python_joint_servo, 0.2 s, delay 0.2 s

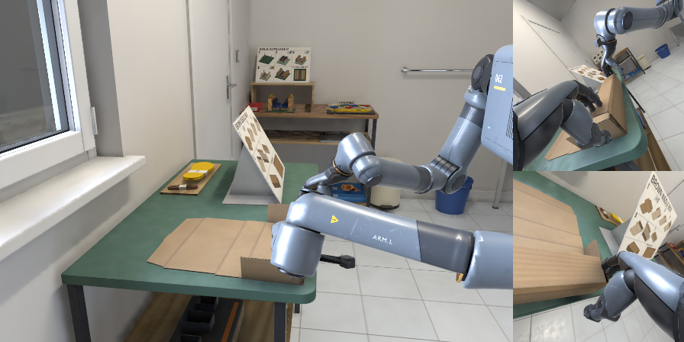R joints 12 11 -37 106 -21 -100 76, 517 -129 52, 1 0 -100, 76 -65 0, 60, tips 17 8 123, 27 85 125, 6 84 124, -16 85 121. L joints 21 43 -18 88 108 -67 -72, 560 162 66, 9 -48 -87, -16 86 -49, 51, tips 17 -14 124, 27 -82 125, 6 -83 125, -16 -81 121. Torso joints 631. Base. Camera 514 920 489, 15 -94 -29, -99 -16 -1
right.servo_j([0.203, 0.200, -0.650, 1.843, -0.364, -1.748, 1.329])
right.gripper.move(0.060)
right.move_thumb(0.017, 0.008, 0.123)
right.move_index(0.027, 0.085, 0.125)
right.move_middle(0.006, 0.084, 0.124)
right.move_ring(-0.016, 0.085, 0.121)
left.servo_j([0.367, 0.747, -0.312, 1.532, 1.890, -1.169, -1.262])
left.gripper.move(0.051)
left.move_thumb(0.017, -0.014, 0.124)
left.move_index(0.027, -0.082, 0.125)
left.move_middle(0.006, -0.083, 0.125)
left.move_ring(-0.016, -0.081, 0.121)
torso.move(0.631)
base.move(0.000, 0.000, 0.000)

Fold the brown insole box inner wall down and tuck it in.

right.servo_j([0.192, 0.229, -0.642, 1.871, -0.321, -1.721, 1.265])
right.gripper.move(0.059)
right.move_index(0.028, 0.097, 0.123)
right.move_middle(0.006, 0.071, 0.121)
left.servo_j([0.376, 0.727, -0.301, 1.459, 1.960, -1.195, -1.322])
left.gripper.move(0.052)
left.move_thumb(0.017, -0.012, 0.124)
left.move_index(0.027, -0.081, 0.125)
left.move_middle(0.006, -0.079, 0.125)
left.move_ring(-0.016, -0.082, 0.121)
